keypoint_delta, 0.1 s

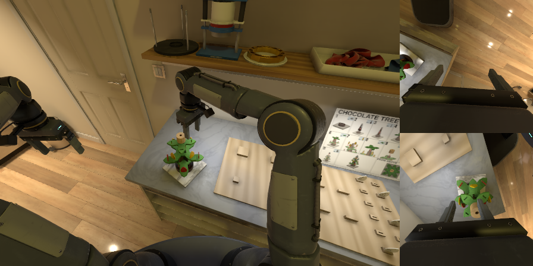R -30 448 450, 1 100 0, -64 0 -77, 52. L -473 423 334, 0 100 0, -100 0 -3, 110. Base. Camera 1586, 0 71 70, 100 0 0

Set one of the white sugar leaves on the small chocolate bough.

R508503498502499501500500503 B500500500
